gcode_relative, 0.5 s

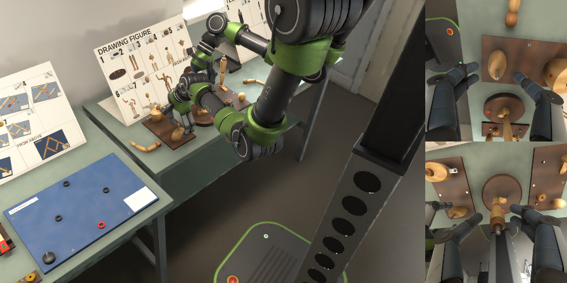R 535 -109 149, 0 -1 -100, -18 -98 1, 46, tips 0 -32 146, 12 31 147, -12 31 146. L 520 30 60, -1 0 -100, 98 -18 -1, 58, tips 0 38 145, 12 -37 147, -12 -37 147. Base. Camera -132 820 990, 39 -60 -70, -81 -59 6

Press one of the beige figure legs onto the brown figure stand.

T1 G91 G1 X-0.8 Y0.6 Z1.6 A-0.1 B0.1 C1.2 S36.8
T1 M100 (thumb) 0.0 5.0 -0.1
T1 M100 (index) 0.0 -5.2 -0.1
T1 M100 (middle) 0.0 -3.7 1.1
T2 G91 G1 X0.0 Y0.0 Z0.0 A0.0 B0.0 C0.0 S58.9
